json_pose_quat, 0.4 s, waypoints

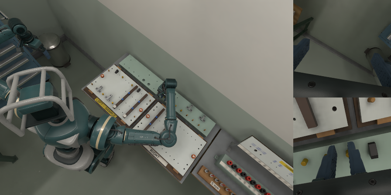R 420 -446 43, 1 0 -100, 37 93 0, 21. L 339 362 195, 0 0 -100, 0 100 0, 110. Base. Camera -59 -402 1047, 40 6 -91, 34 -94 9
{"right": {"position": [0.420, -0.446, 0.043], "rotation": [0.004, 0.189, 0.982, -0.001], "gripper": 0.021}, "left": {"position": [0.339, 0.362, 0.195], "rotation": [0.000, 0.000, 1.000, 0.001], "gripper": 0.110}, "base": [0.000, 0.000, 0.000]}

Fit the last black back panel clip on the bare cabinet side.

{"right": {"position": [0.467, -0.405, 0.041], "rotation": [0.005, 0.189, 0.982, -0.001]}}
